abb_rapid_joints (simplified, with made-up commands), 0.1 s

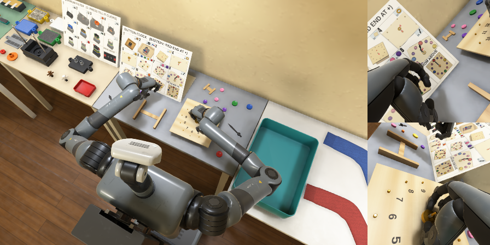R joints 53 39 -69 105 54 -50 14, 525 53 45, -1 0 -100, 46 89 -1, 11, tips 17 26 108, 26 64 108, 6 44 69, -13 40 61. L joints 0 54 -4 121 49 -69 13, 529 330 109, 0 0 -100, -96 27 0, 12, tips 17 -27 107, 26 -66 109, 6 -44 75, -13 -40 67. Torso joints 609. Base. Camera -41 -221 1283, 38 24 -89, 48 -88 -4
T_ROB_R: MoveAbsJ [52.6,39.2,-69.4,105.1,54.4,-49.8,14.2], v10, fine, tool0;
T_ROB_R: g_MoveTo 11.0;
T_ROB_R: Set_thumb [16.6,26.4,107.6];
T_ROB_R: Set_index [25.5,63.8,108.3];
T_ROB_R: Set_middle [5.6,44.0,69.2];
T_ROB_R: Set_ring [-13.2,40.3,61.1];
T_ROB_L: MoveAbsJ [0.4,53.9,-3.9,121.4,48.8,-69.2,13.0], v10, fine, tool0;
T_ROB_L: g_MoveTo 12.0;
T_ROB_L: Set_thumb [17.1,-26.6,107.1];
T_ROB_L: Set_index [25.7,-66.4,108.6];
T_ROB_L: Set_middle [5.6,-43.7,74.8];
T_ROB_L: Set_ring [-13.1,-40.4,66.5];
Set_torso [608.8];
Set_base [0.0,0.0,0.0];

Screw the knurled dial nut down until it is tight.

T_ROB_R: MoveAbsJ [45.5,34.5,-68.1,107.8,27.8,-62.7,47.9], v300, fine, tool0;
T_ROB_R: g_MoveTo 0.0;
T_ROB_R: Set_thumb [18.6,40.4,102.7];
T_ROB_R: Set_index [24.5,50.8,102.3];
T_ROB_R: Set_middle [5.6,44.0,67.1];
T_ROB_R: Set_ring [-13.2,40.3,58.9];
T_ROB_L: MoveAbsJ [0.4,53.9,-3.9,121.2,48.8,-69.2,12.9], v10, fine, tool0;
T_ROB_L: g_MoveTo 11.8;
T_ROB_L: Set_thumb [17.1,-26.5,107.1];
T_ROB_L: Set_index [25.9,-66.5,108.7];
T_ROB_L: Set_middle [5.6,-43.5,75.1];
T_ROB_L: Set_ring [-13.2,-39.9,66.7];
Set_base [0.1,0.0,0.0];
